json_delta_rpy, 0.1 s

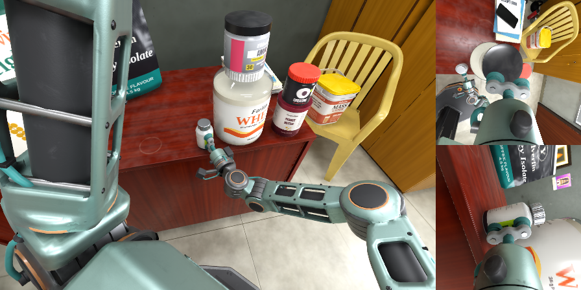R 478 319 46, 49 87 -1, -1 1 100, 0. L 601 287 467, 48 -6 -87, 55 -75 36, 40. Camera 114 42 574, 54 35 -77, 55 -84 0

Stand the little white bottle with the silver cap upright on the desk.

{"right": {"position": {"x": 0.0, "y": 0.1, "z": -1.4}}}
